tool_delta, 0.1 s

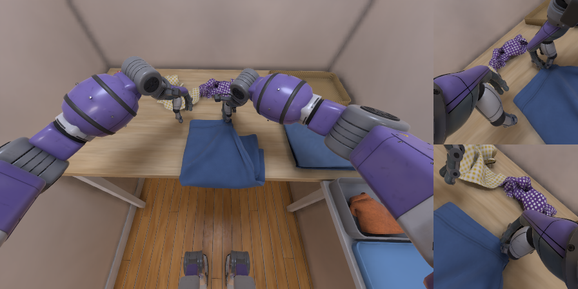R 44 494 442, -3 98 -22, -17 21 96, 0, tips 16 44 122, 23 56 125, 6 53 124, -10 43 55. L -121 425 413, 7 99 -11, -29 -9 -95, 56, tips 15 -12 124, 24 -82 125, 6 -82 125, -10 -40 66. Base. Head 0 57. Camera 1313, 0 84 54, 100 0 0

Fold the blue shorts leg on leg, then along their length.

R501498495501500501500t501514494i498491496m499494497r500499501 L500500500500500500501t500500500i500500500r500500500
